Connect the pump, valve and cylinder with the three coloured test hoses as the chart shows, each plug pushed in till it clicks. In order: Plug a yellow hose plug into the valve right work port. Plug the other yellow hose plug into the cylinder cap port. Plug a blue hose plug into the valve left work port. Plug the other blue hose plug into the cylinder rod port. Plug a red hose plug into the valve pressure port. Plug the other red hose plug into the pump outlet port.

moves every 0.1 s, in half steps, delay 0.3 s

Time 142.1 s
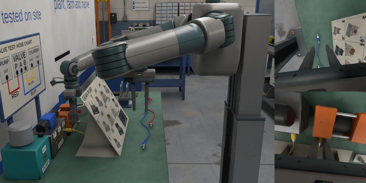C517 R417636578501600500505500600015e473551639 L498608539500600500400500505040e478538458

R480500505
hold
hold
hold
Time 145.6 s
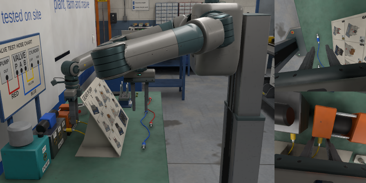C517 R417637578500600500505500600040e474551641 L498608539500600500400500505040e478538458

R504496500
R506488502
R510478503500502500500
R510464505
R510450503
R508436502
R508424500
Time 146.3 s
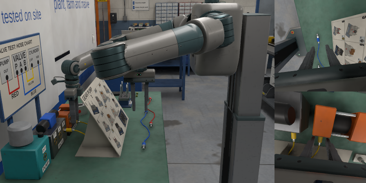C517 R418635578500600500505500600040e474550641 L498608539500600500400500505040e478538458

R508416502
R508414502
R508412504
R510412505
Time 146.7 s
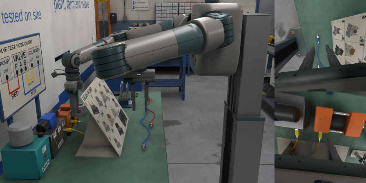C517 R418627578500600500506500600040e473546644 L498608539500600500400500505040e478538458

R510412507
R510412509
R509412511
R509412513
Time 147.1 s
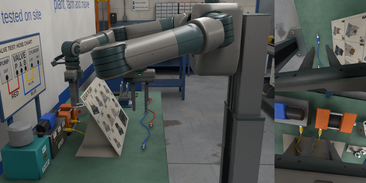C517 R419612579500600500506500600040e472538647 L498608539500600500400500505040e478538458

R511412515
R511414515
R509412517
R511414517
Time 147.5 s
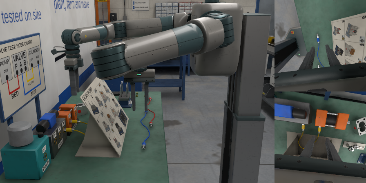C517 R421599580500600499506501600040e471531649 L498608539500600500400500505040e478538458

R509420517
R509428517
R507440514
R507454510
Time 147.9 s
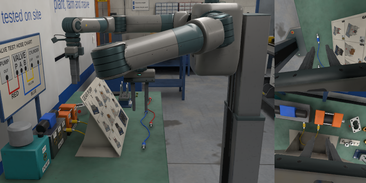C517 R422586582500600500506501600040e472524652 L498608539500600500400500505040e478538458

R506470506
hold
hold
hold
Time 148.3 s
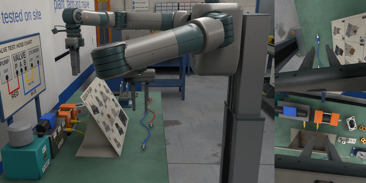C517 R422577584500600499506501600040e472518654 L498608539500600500400500505040e478538458

hold
R512492507500502500500
R521486513500506500500
R535476522500510500500
R547468529500514500500
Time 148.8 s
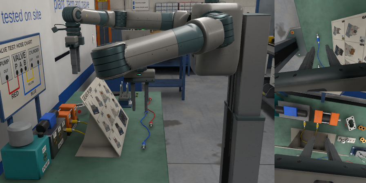C517 R423576584500600500506500600040e472517654 L498608539500600500400500505040e478538458

R560462537500520500500 L504500500
R570460542500524500500 L504502500
R576464546500528500500
R577470548500528498500 L502504502
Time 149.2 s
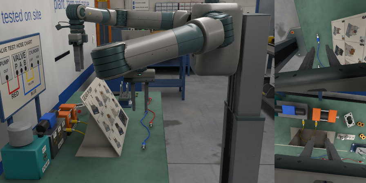C517 R427572587500600500511500599040e473516658 L498608539500600500400500505040e478538458

R579476548500530498500 L502504502
R579482548500530498500 L502504502
R579490550500532498500 L504504500
R581498551500534498500 L504504500
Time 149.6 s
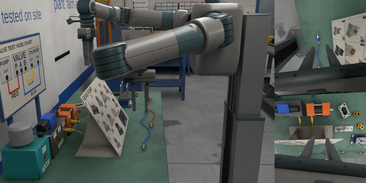C517 R438567594499600500525501597040e477513668 L498609539500600500400500505040e478538458

R583506551500536498500 L504506500
R583512551500538498500 L504506500
R583518551500538498500 L504506500
R583522551500540498500 L504506500
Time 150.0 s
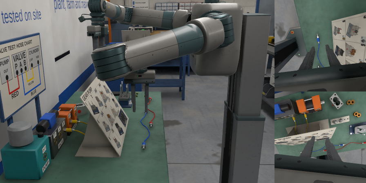C517 R450566602499600500541501591040e482512679 L498610539500600500400500505040e478539458

R583528551500540498500 L504508500
R583530551500542498500 L504510500
R581534551500542498500e545514559 L504510500
R581538551500542498500 L504510500
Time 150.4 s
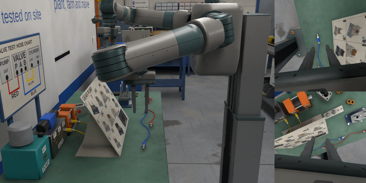C517 R461568609499600500557501582040e488514689 L499611540500600500400500505040e478540458

R577540550500540498500 L504512500
R575542548500540498500 L504512498
R569542548500540498500 L504514498
R566542546502538498500 L502514498
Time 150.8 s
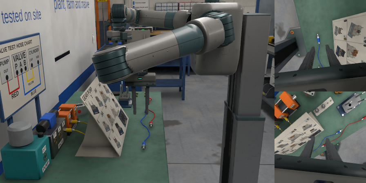C517 R475574618499600500576501565040e495516699 L499612540500600500400500505040e478541458

R562544543500538500500 L504516500
R560546541500536500500 L504516500
R558554541500536500500 L504518500
R558560543500536498500 L504520498
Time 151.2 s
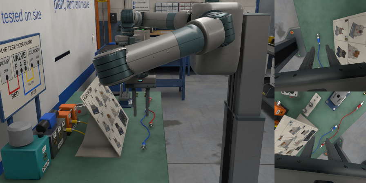C517 R485581626500600500588500547040e502520707 L499615540500600500400500505040e479543458

R556566543500538498500 L504524498
R550566541500536498500e556534537 L504526498
R534550530500526500500 L504528498
R521528517 L506528498
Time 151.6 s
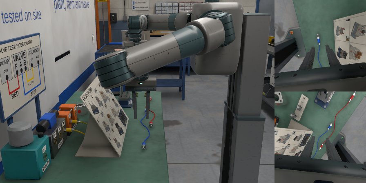C517 R494590633500600500596500529040e510525714 L500618540500600500400500505040e479545458

R508510506500506500500 L506522498
R504502500 L504512498
hold
hold
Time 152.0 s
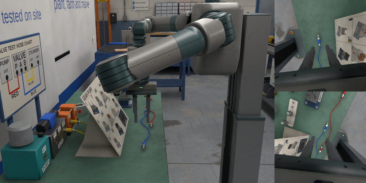C517 R499597637500600500599500516040e518529720 L500622540500600500400500505040e480548458

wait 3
R502498496
L502500496
hold
hold
L502498498
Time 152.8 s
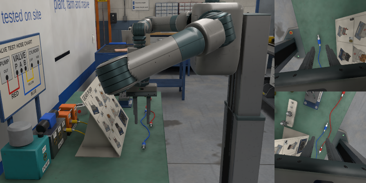C517 R499598637500600500599500515040e518529720 L500623539500600500400500505040e481549458

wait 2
R502506498500500500494 L502500500500500500496
R502516498 L502504500
R504530500 L502508500
R504542502502502500500 L504514500
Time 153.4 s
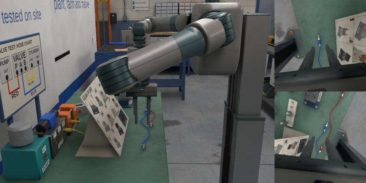C517 R499598637500600500599500515040e518529720 L500623539500600500400500505040e481549457

R506554506 L504518500500500502500
R508564506 L504522500
R510568509500504502500 L504524500
R510570509 L504524500
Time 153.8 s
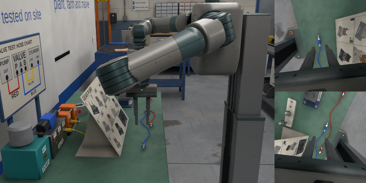C517 R499602637501600500599499515034e518532720 L500625539500600500400500505036e481550457

R511568511500506502500e518532507 L506524500500502500500
R513568513500506500500 L506526498
R517568513500508500500 L506528498
R521568513500510500500 L504528500
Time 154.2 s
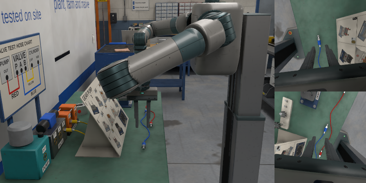C517 R500612639500600500599500513034e521538720 L501628539500600500400500505036e482553458

R525568513500512500500 L506530500500502500500
R525568511500514502500 L506530500
R522568509500512502500 L506534498
R520568505500510502500e514532497 L504534498
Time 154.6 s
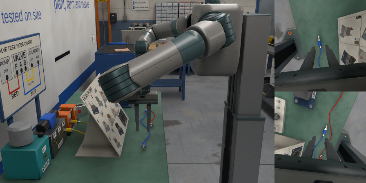C517 R502623641501600500600499510034e524543721 L501633539500600500400500506036e482556458

R516564503500508500500 L502534500
R512558499500506500500 L502530500
R510546501 L502526498
R508534498 L502520498
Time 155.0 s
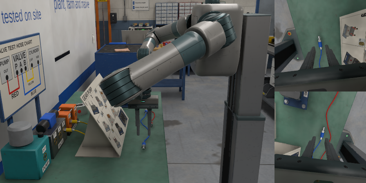C517 R505634643500600500600500503034e528549722 L502638540500600500400500507036e484559458

R506520500 L502512498
R504510498500502500500
hold
hold
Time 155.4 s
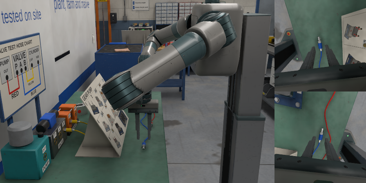C517 R507642643500600500600500500034e529552721 L502642540500600500400500507036e485562458

hold
R502500498 L502502500
R502504498 L502506500
R502510500 L502512500
R502516500 L500516500
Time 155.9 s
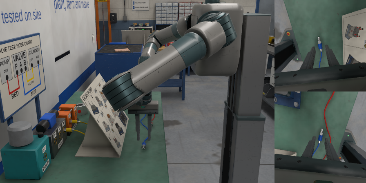C517 R507644643501600500600499499034e529553721 L502643540500600500400500507036e485562458

R502522500 L500522500
R502524498 L502524500
R502524498 L502526498e504508500
R502522498 L502524498
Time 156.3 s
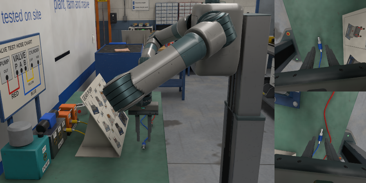C517 R507645643501600500600499499034e529554721 L502645540500600500400500507036e485563458

R502518498 L502520498
R500512498 L502514498
L502508498
hold
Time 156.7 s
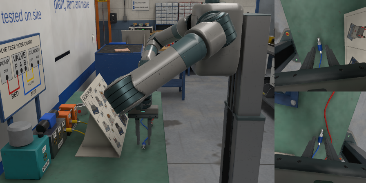C517 R507648643501600500600499499034e529556720 L502648540500600500400500507036e486565458

R502500498
hold
hold
R502498500500500502466 L502498500500500500464
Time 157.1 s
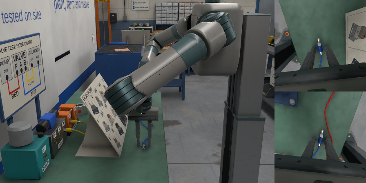C517 R507651643501600500600499499034e529557720 L502651540500600500400500507036e487566459

hold
hold
hold
hold
hold
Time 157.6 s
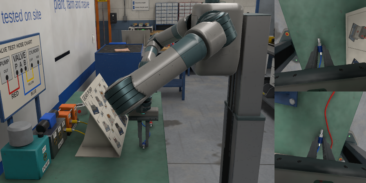C517 R507651643500600500600500499015e529557720 L502651540500600500400500507015e487566459

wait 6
R500490498 L500490498
R498480498500498500500 L500478498
R496462496500496500500e486478499 L498462498502502502500
R492448494500494498500 L496448498
R488434491500492498500 L494434498502504500500
R486424491500490498500 L492424498500506500500
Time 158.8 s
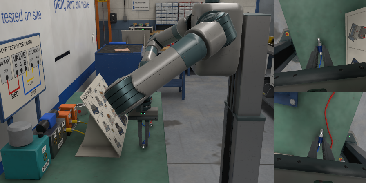C517 R507650643500600500600500500015e529557720 L502650540500600500400500507015e486565458

R485420489500488500500 L490418497500508500500
R483418487500488500500 L488416497500510500500
R481418485502486500500e468460494 L488418497500512500500
R479418483502484500500 L486420497500512500500
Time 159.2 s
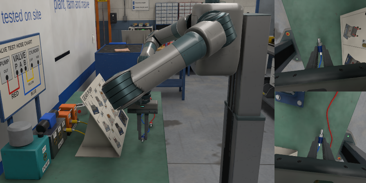C517 R505641642501600500600499503015e527552720 L501641540499600501400499509015e485560457

R477420481502482500500 L484422495500514500500
R477420479500480500500 L480422497500518500500
R477420477500478500500 L478420497500522500500
R475420473500476500500e457456482 L474420497500524500500
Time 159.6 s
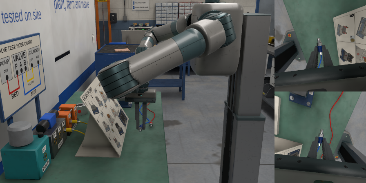C517 R502628640500600500599500511015e523546720 L498628539499600501401499515015e482551457

R474422471500474500500 L472422496500526500500
R470422468500474500500 L470424494500528500500e494428494
R468424466500472500500 L468426496500532500500
R466426466500470500500 L466426496500534500500
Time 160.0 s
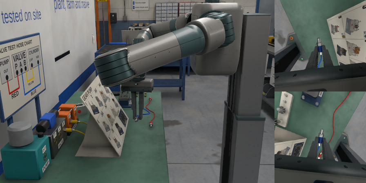C517 R498616636500600500598500522015e518540718 L495616539499600501403499525015e480542456

R466428466500468500500 L464426496500536500500
R466430466500468500500 L464426496500536500500
R464430464500468500500 L462430496500536500500
R464432464500466500500e458458466 L462432498500536500500
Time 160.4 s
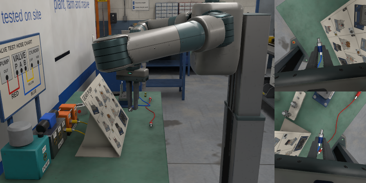C517 R494606632500600500594500534015e511533714 L490606538499600501408499538015e479531454

R460432464500466500500 L460434498500536500500
R460434464500464500500 L460434498500538500500
R458432462500462500500 L460432500500540500500
R456430460500458500500 L458430500500544500500
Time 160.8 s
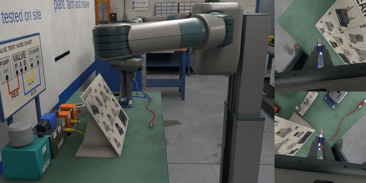C517 R487594626500600500586500552015e504527709 L484594538500600501418499557015e479522453

R454428457500454500500 L456428500500548502500
R450428457500452502500 L454428499500550502500
R448428455500450502500 L452428499500552502500
R448430455500450502500 L450430499500552500500
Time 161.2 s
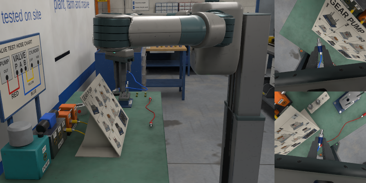C517 R481585621500600500575499566015e498521703 L478585538500600501430500571015e480516452

R444434457500452500500e465462448 L448434499500552500500
R444440459500452500500 L444440501500550500500e495476514
R442448463500456500500 L442450501500546502500
R442456469500460502500 L440456501500542502500
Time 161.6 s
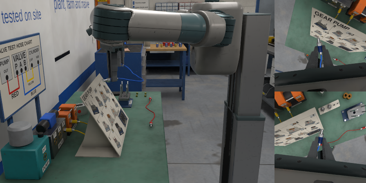C517 R472573614500600501553499585015e492515695 L469573537500600501455499589015e480510453

R439470475500466502500 L440468501500536502500
R435480482500470502500 L436480500500532502500
R429490488500476502500 L430490502500526500500
R420496492500478502500 L420498502500522500500
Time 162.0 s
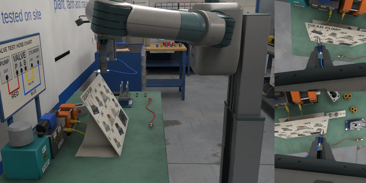C517 R463565607501600501531499595015e487509688 L460565537501600501479499598015e479507455

R412504493498482502500 L412504503500518500500
R408508495500482502500 L408508503500516502500e480508537
R410512499500486502500 L410512503500514502500
R414514499500488502500 L416514503500512504500
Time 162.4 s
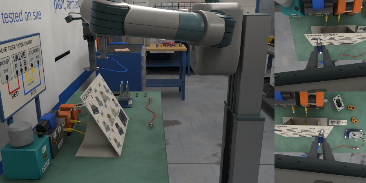C517 R452562605500600501516499599015e484509682 L449562537501600501495499600015e477507458

R426518502500492502500 L428516502
R440522503 L438522501500506504500
R452536503 L450534501
R460552506 L458550502
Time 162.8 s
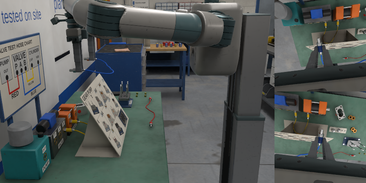C517 R438564604500600500508499600015e480511676 L435564538502600501503499600015e474509464

R466570506 L466568500
R472582506 L472582500500500500500e489544517
R478588505 L478588499
R486588503 L486590501
